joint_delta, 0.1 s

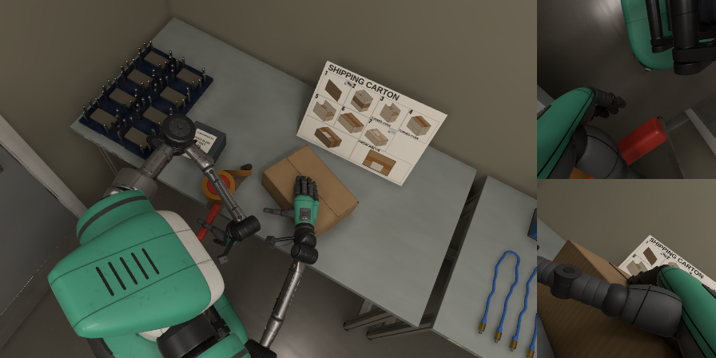R joints 26 8 -28 100 -131 38 149, 554 84 893, 42 52 -74, 46 58 67, 79, tips 119 14 59, 22 107 124, 7 110 124, -13 109 121, -29 102 103. L joints 90 37 -102 126 86 -102 27, 257 155 856, -38 79 -47, -21 42 88, 96, tips 15 13 123, 21 -106 124, 4 -106 125, -12 -107 122, -28 -104 102. Torso joints 228. Base. Camera 105 -218 2122, 30 30 -91, 82 -57 8

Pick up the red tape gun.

R501500499494496508503486t500500500i495501500m493492503r500499500l501502499 L500500500498501500499500t500500500i500500500m500499500r500500500l500501500 B500500500
